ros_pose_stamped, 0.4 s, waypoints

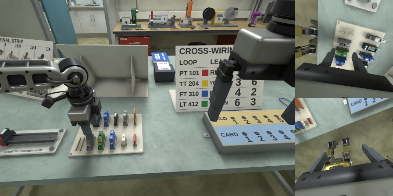R 305 -153 307, 0 0 -100, 0 -100 0, 110. L 443 210 91, 0 1 -100, 99 12 0, 53. Base. Camera 127 5 466, 80 5 -60, 6 -100 0
right_pose: {position: {x: 0.3054, y: -0.1531, z: 0.3068}, orientation: {x: -1.000, y: 0.000, z: 0.000, w: 0.000}}
right_gripper: {position: 0.1100}
left_pose: {position: {x: 0.4429, y: 0.2103, z: 0.0907}, orientation: {x: -0.665, y: -0.747, z: -0.003, w: 0.002}}
left_gripper: {position: 0.0527}
base: {forward: 0.0000, left: 0.0000, turn_left: 0.000}

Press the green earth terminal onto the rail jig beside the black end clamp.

right_pose: {position: {x: 0.3055, y: -0.1529, z: 0.3071}, orientation: {x: -1.000, y: 0.000, z: 0.000, w: 0.001}}
left_pose: {position: {x: 0.4441, y: 0.1841, z: 0.0794}, orientation: {x: -0.665, y: -0.747, z: -0.002, w: 0.002}}
left_gripper: {position: 0.0567}
base: {forward: -0.0002, left: 0.0000, turn_left: 0.000}
